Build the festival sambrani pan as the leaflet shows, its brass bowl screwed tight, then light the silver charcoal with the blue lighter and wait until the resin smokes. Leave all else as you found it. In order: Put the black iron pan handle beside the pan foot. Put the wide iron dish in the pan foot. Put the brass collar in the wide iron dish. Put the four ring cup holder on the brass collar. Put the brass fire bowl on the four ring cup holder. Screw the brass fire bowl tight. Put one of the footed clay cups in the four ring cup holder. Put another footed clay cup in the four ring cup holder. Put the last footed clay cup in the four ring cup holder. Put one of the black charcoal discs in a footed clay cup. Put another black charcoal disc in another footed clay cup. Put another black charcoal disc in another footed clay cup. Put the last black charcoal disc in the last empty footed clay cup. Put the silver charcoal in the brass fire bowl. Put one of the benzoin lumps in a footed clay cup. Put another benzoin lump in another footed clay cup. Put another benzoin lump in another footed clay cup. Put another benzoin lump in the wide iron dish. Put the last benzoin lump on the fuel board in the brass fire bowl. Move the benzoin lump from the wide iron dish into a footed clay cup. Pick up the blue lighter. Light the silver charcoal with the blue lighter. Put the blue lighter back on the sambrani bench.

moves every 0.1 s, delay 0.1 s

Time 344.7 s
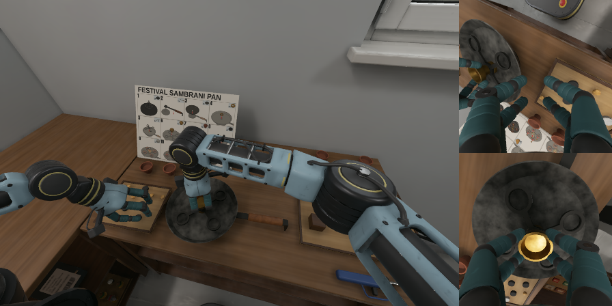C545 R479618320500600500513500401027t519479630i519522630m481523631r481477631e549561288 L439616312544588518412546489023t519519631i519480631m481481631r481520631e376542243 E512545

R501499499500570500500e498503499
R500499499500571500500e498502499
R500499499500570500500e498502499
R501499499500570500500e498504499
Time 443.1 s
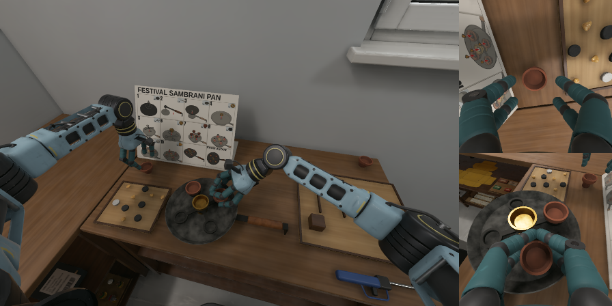C545 R492620328424565492488499599000t519495630i519507630m481531631r481471631e585582275 L418623369500600501461501408056t519536631i519464631m481464631r481536631e397562295 E512545

Rt500469501i500533501m500510500r500488500
Rt500476499m500511500r500488500
Ri500513499m500506500r500494500
hold
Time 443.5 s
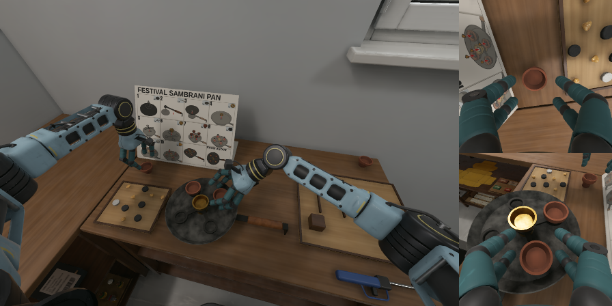C545 R492620328424565492488499599059t519462632i519537632m481540631r481460631e585582275 L418623369500600501461501408056t519536631i519464631m481464631r481536631e397562295 E512545

hold
R502494499
R505485499 L501500499
R511473501 L501501499
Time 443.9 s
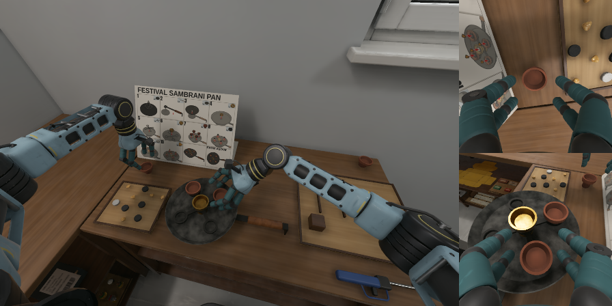C545 R492619328424565492488499599066t519459631i519541631m481542631r481459631e585582275 L418623369500600501461501408056t519536631i519464631m481464631r481536631e397562295 E512545

R519464504 L501502499
R527467507500505501500 L501502499
R534478510500513501500 L501502499
R541489512500519501500 L501503499
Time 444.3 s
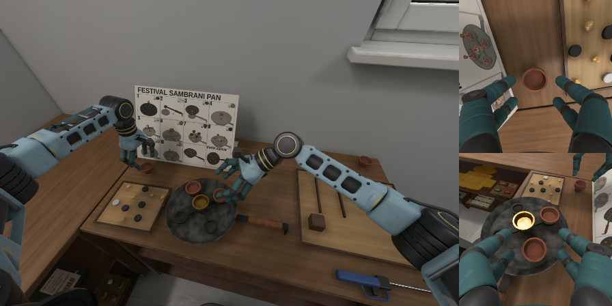C545 R498609330424565494491499600066t519459631i519541631m481542631r481459631e589579275 L418624369500600501461500408056t519536631i519464631m481464631r481536631e397562295 E512545

R548496515500523501500 L501503499
R552498517500524501500e535495475 L500503498
R554499518500524501500e533493474 L500503498
R554500518500524501500 L500503498
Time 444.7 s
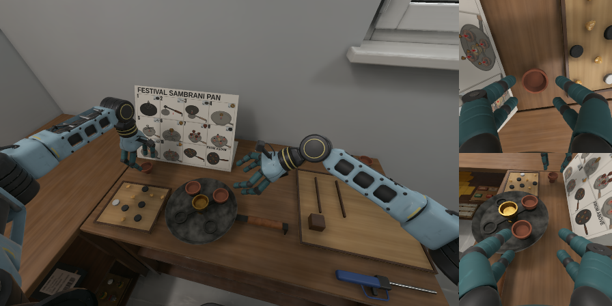C545 R514607336424564514517499599066t519459631i519541631m481542631r481459631e600577268 L418625369500600501461501408056t519536631i519464631m481464631r481536631e397563296 E512545

R554500518500524501500 L501503499
R554500519500525501500 L501504499
R554500519501525501500 L501504499
R554500519501525500500 L500504499
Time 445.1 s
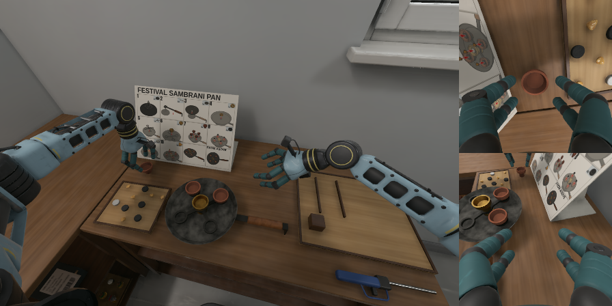C545 R532607342430563534544499590066t519459631i519541631m481542631r481459631e610575259 L418626369500600501461500408056t519536631i519464631m481464631r481536631e397563296 E512545

R553500518501524500500 L500503499
R553500518501524500500 L500503499
R552499518501524501500 L501503499
R552499518501525501500 L501503499
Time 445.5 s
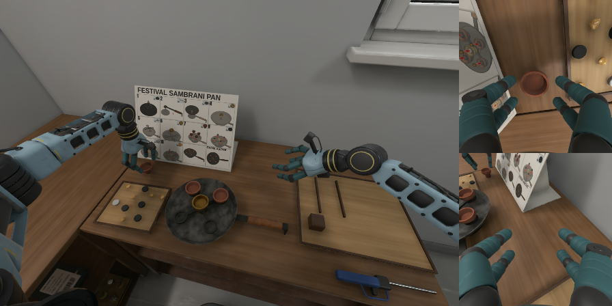C545 R549608349442563552567499575066t519459631i519541631m481542631r481459631e615573252 L418628369500600501461500408056t519536631i519464631m481464631r481536631e397564296 E512545

R553500518500525501500e508491489 L501503499
R553501518500525500500 L500503499
R554502519501525500500 L500503499
R556505518501525500500 L500503499
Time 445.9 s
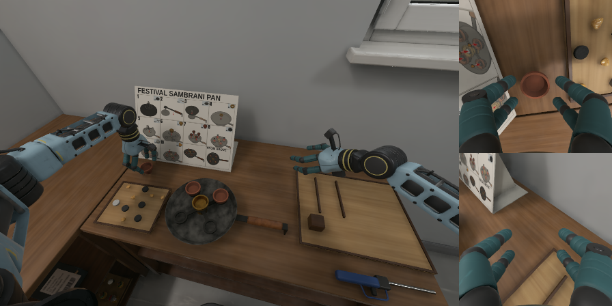C545 R563612355458562566584500554066t519459631i519541631m481542631r481459631e615575248 L413633368500600501462501408056t519536631i519464631m481464631r481536631e393568294 E512545

R558507518502525500500 L501503499
R560509517502525500500 L501504499
R561510516502525499500 L501504499
R562511515502525499500 L500504499
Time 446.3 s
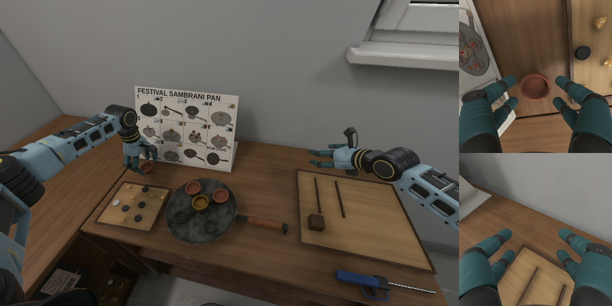C545 R582614362477561576596500529066t519459631i519541631m481542631r481459631e615575246 L413635368500600501462500408056t519536631i519464631m481464631r481536631e394568294 E512545

R562511516501525499500 L500503500
R562511516501525499500e494506510 L500503500
R562511517502525500500e492506513 L500503499
R562510517502525499500e490507517 L500503499
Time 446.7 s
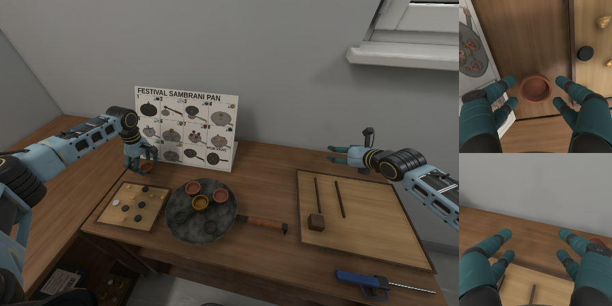C545 R603618367499560580600499502066t519459631i519541631m481542631r481459631e614577247 L413636368500600501462501408056t519536631i519464631m481464631r481536631e394569294 E512545

R561510517502525499500e486508521 L500503499
R559509516501525499500 L500503499
R556509515501524499500 L500503499
R550508513501521499500 L500503499
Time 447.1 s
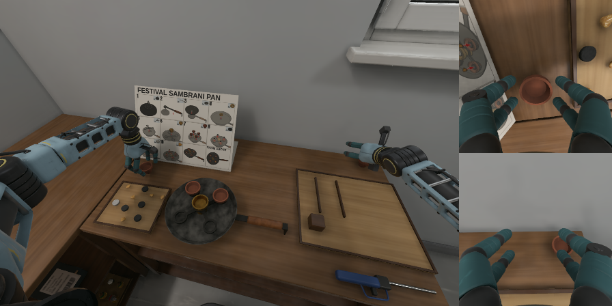C545 R628617372522559578596499473066t519459631i519541631m481542631r481459631e614575252 L418633370500600501461501408056t519536631i519464631m481464631r481536631e398565296 E512545

R542508511501518499500
R531506508501514499500 L500501499
R521504505501510499500 L500501499
R512502502
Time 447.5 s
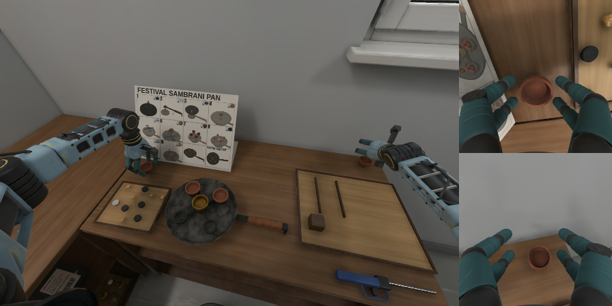C545 R638623377537558573590499455066t519459631i519541631m481542631r481459631e604579262 L413638368500600501462501408056t519536631i519464631m481464631r481536631e394569294 E512545

hold
hold
R500499499500501500500
hold
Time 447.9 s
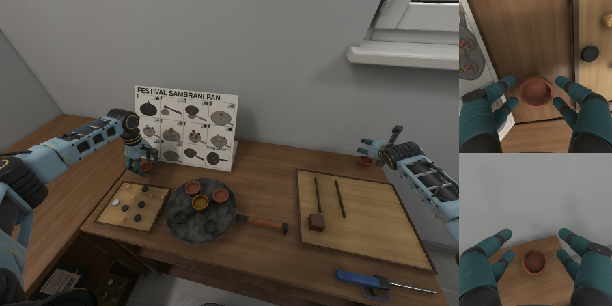C545 R639624377539557572588499453066t519459631i519541631m481542631r481459631e603579263 L413638368500600501462501408056t519536631i519464631m481464631r481536631e394569294 E512545

hold
R499502499 Lt500495500i500505500m500505500r500495500
R499504499
R499508499 Lt500495500i500505500m500505500r500495500
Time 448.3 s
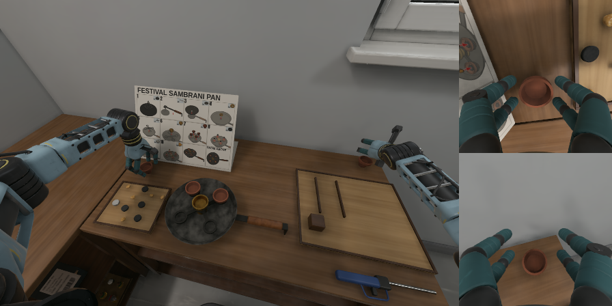C545 R639624377539558572588499453066t519459631i519541631m481542631r481459631e602579263 L413638368500600501462501408052t519534631i519466631m481466631r481534631e394569294 E512545

R499512499 Lt500495500i500505500m500505500r500495500
R499514499 Lt500495500i500505500m500505500r500495500
R499516499 Lt500495500i500505500m500505500r500495500
R499515498 Lt500495500i500505500m500505500r500495500
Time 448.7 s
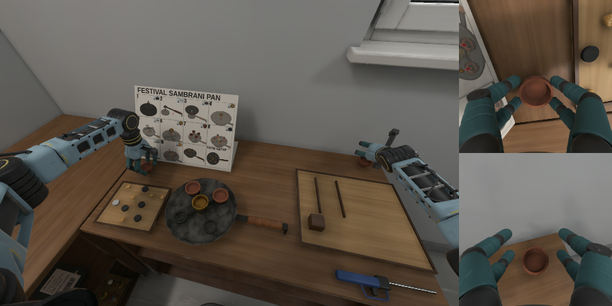C545 R639628377539558572588499453066t519459631i519541631m481542631r481459631e601581264 L413638368500600501462501408040t519528631i519472631m481472631r481528631e394569294 E512545

R499515498 Lt500495500i500505500m500505500r500495500
R499512498 Lt500501500i500501500m500505500r500495500
R499510499 Lt500498499i500504499m500504499r500496499
R498507499 Lt500494498i500511497m500510497r500490497
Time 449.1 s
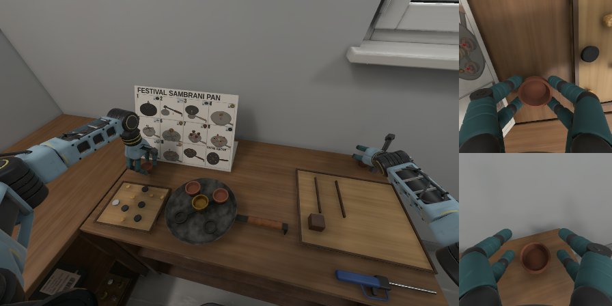C545 R639633377539558572588499453066t519459631i519541631m481542631r481459631e598582266 L413638368500600501462501408035t519526631i519474631m481475631r481525632e394569294 E512545

R499504499 Lt500492498i500512497m500511497r500489497
Lr500489497
hold
hold
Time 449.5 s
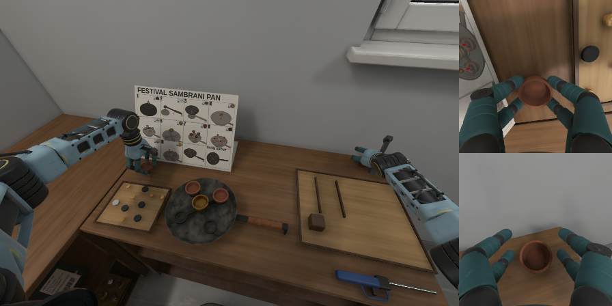C545 R639635377539558572588499453066t519459631i519541631m481542631r481459631e597583267 L413638368500600501462501408032t519524630i519476631m481476631r481524631e395569294 E512545

hold
hold
R499499498
R498499498
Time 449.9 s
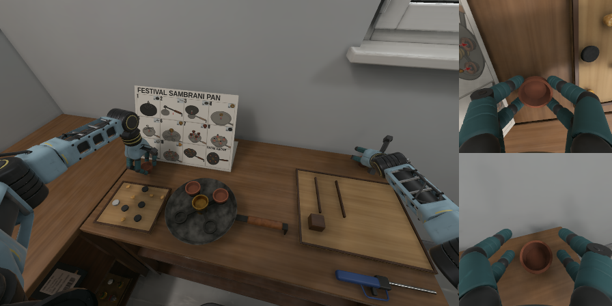C545 R639635378539558572588499453066t519459631i519541631m481542631r481459631e597583267 L413638368500600501462501408032t519524630i519476631m481476631r481523631e395569294 E512545

hold
hold
hold
Rt500505500i500495500m500495500r500505500
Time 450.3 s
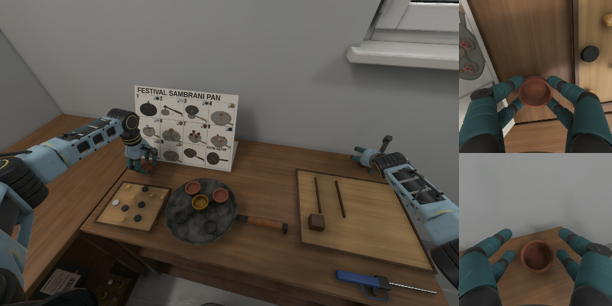C545 R638635378539558572588499453066t519459631i519541631m481542631r481459631e597583267 L413638368500600501462501408032t519524630i519476631m481476631r481523631e395569294 E512545

hold
Rt500505500i500495500r500505500
Rt500505500i500495500m500495500r500505500
Rt500505500i500495500m500495500r500505500
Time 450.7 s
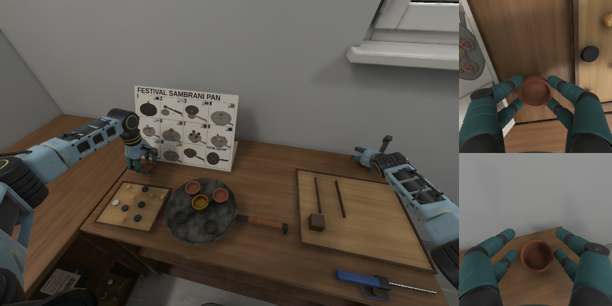C545 R638635377539558572588499453056t519464631i519536631m481537631r481463631e597583267 L413638368500600501462501408032t519524630i519476631m481476631r481523631e395569294 E512545

Rt500505500i500495500m500495500r500505500
Rt500505500i500495500m500495500r500505500
Rt500505500i500495500m500495500r500505500
Rt500505500i500495500m500495500r500505500
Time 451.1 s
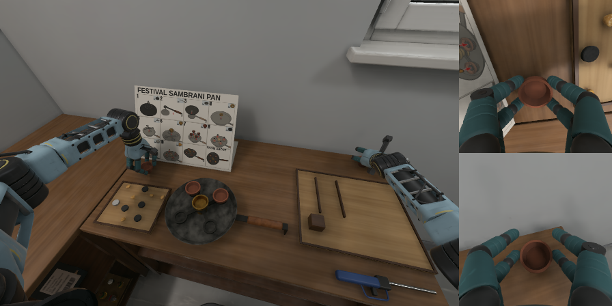C545 R638635377539558572588499453045t519470631i519531631m481532631r481469631e597583267 L413638368500600501462501408032t519524630i519476631m481476631r481523631e394569294 E512545

Rt500505500i500495500m500499500r500501500
Rt500505500i500495500
Rt500505500i500495500
Rt500505500i500495500
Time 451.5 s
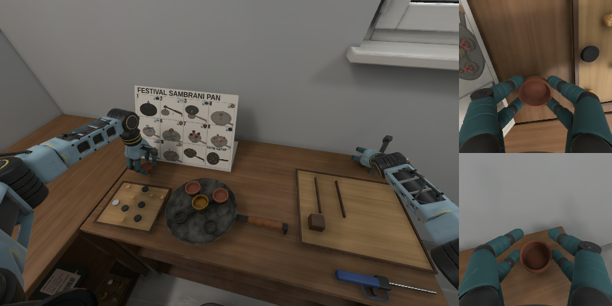C545 R638635377539558572588499453033t519476631i519525631m481532632r481469631e597583267 L413638368500600501462501408032t519524630i519476631m481476631r481523631e395569294 E512545

Rt500505500i500495500
Rt500505500i500495500
Rt500505500i500495500
Rt500505500i500495500
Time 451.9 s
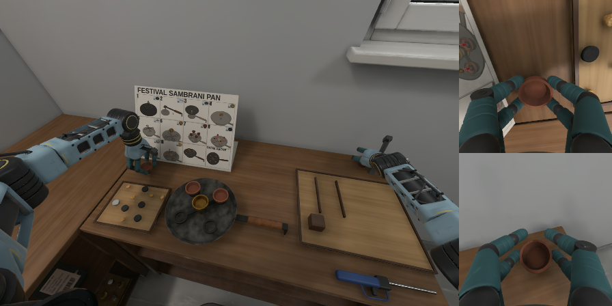C545 R638635377539558572588499453021t519482631i519520631m481532632r481469631e597583267 L413638368500600501462501408032t519524630i519476631m481476631r481523631e395569294 E512545

Rt500505500i500495500
Rt500505500i500495500
Rt500505500i500495500
Rt500505500i500495500
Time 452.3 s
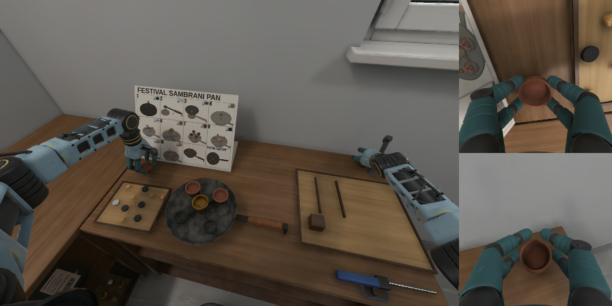C545 R638635377539558572588499453009t519488631i519514631m481532632r481469631e597583267 L413638368500600501462501408032t519524630i519476631m481476631r481523631e395569294 E512545

Rt500505500i500495500
Rt500505500i500495500
Ri500495500
Rt500501499i500499499m500498499r500502499
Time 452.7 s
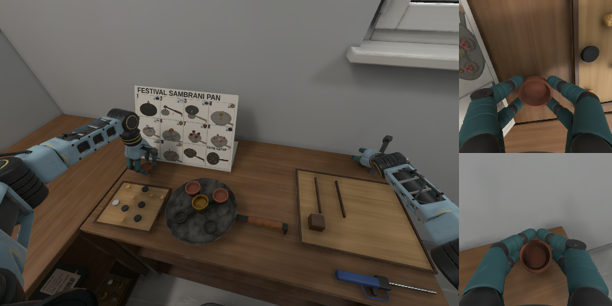C545 R638635377539558572588499453000t519494631i519508632m481532632r481469631e597583267 L413638368500600501462501408032t519524630i519476631m481476631r481523631e395569294 E512545

Rt500503498i500494497m500493499r500507499
Rt500507496i500489494m500487497r500513497
Rt500510495i500484492m500482496r500518496
Rm500482496
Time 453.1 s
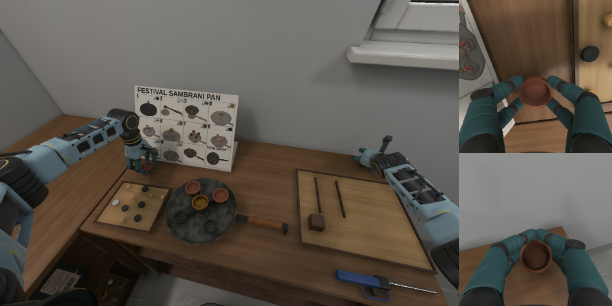C545 R638635377539558572588499453000t519495630i519507630m481531631r481471631e597583267 L413638368500600501462501408032t519524630i519476631m481476631r481523631e394569294 E512545

Ri500486493
hold
hold
hold
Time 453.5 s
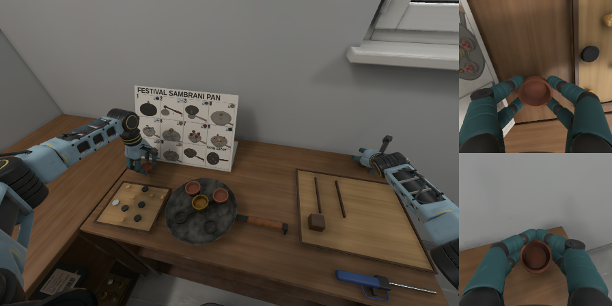C545 R638635377539558572588499453000t519496630i519507630m481530631r481471631e597583267 L413638368500600501462501408032t519524630i519476631m481476631r481523631e394569294 E512545

hold
hold
hold
hold
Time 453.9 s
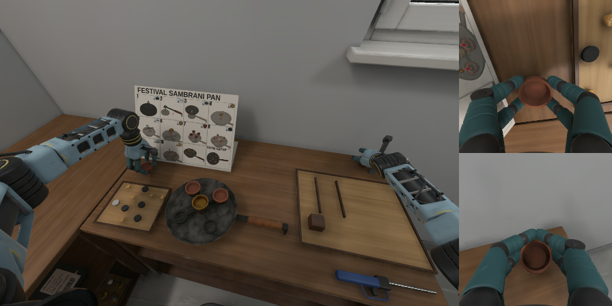C545 R638635377539558572588499453000t519496630i519507630m481530631r481471631e597583266 L413638368500600501462501408032t519524630i519476631m481476631r481523631e394569294 E512545

hold
hold
hold
hold
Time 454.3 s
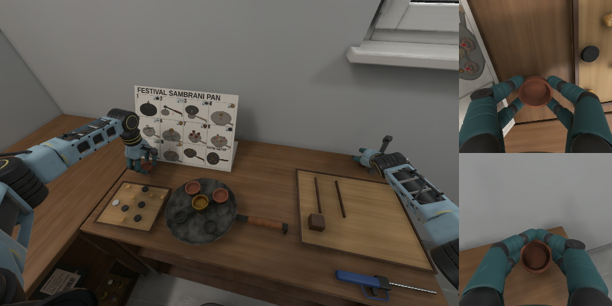C545 R638635377539558572588499453000t519496630i519507630m481530631r481471631e597583266 L413638368500600501462501408032t519524630i519476631m481476631r481523631e394569294 E512545

hold
hold
hold
hold
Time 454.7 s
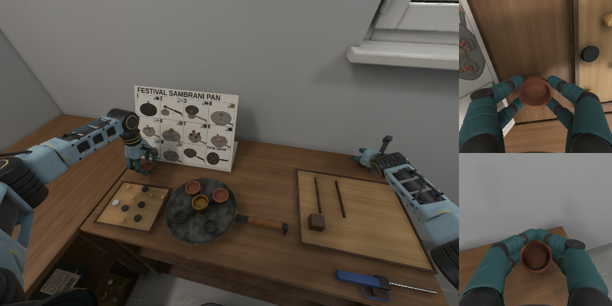C545 R638635377539558572588499453000t519496630i519507630m481530631r481471631e597583266 L413638368500600501462501408032t519524630i519476631m481476631r481523631e394569294 E512545

hold
hold
hold
hold
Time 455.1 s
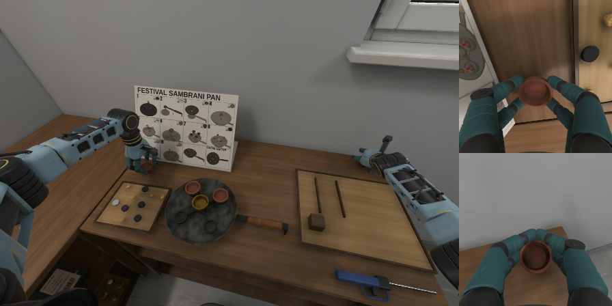C545 R638635377539558572588499453000t519496630i519507630m481530631r481471631e597583266 L413638368500600501462501408032t519524630i519476631m481476631r481523631e394569294 E512545

hold
hold
hold
hold
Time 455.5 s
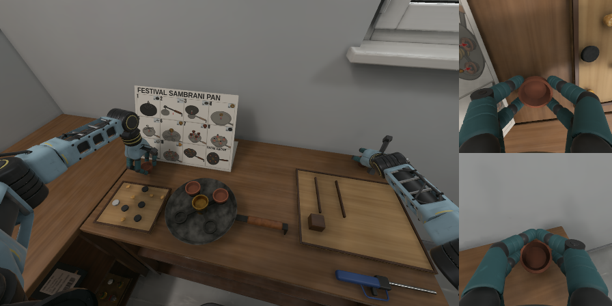C545 R638635377539558572588499453000t519496630i519507630m481530631r481471631e597583267 L413638368500600501462501408032t519524630i519476631m481476631r481523631e394569294 E512545

hold
hold
Li501510497m501511497r501490497
hold
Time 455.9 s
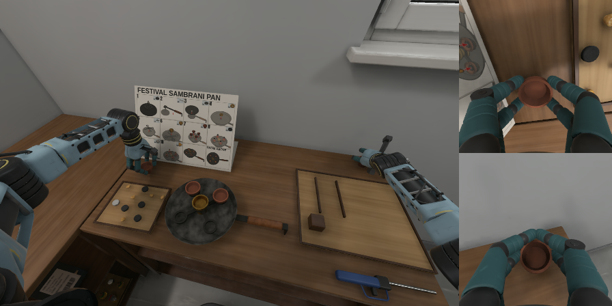C545 R638635377539558572588499453000t519496630i519507630m481530631r481471631e597583266 L413638368500600501462501408032t519524630i519476631m481476631r481523631e394569294 E512545

hold
hold
hold
hold
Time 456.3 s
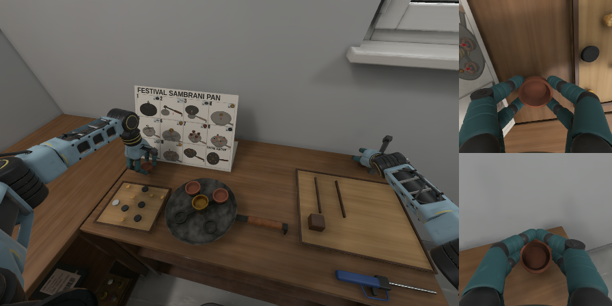C545 R638635377539558572588499453000t519496630i519507630m481530631r481471631e597583266 L413638368500600501462501408032t519524630i519476631m481476631r481523631e394569294 E512545

hold
hold
hold
hold
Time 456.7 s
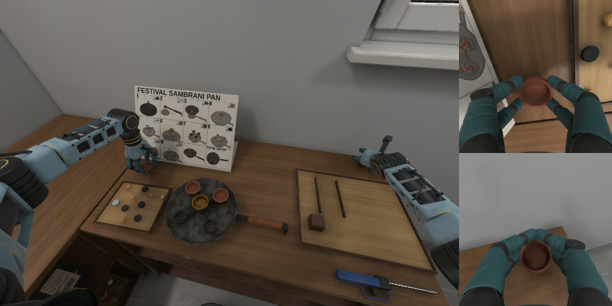C545 R638635377539558572588499453000t519496630i519507630m481530631r481471631e597583266 L413638368500600501462501408032t519524630i519476631m481476631r481523631e394569294 E512545

hold
hold
hold
hold
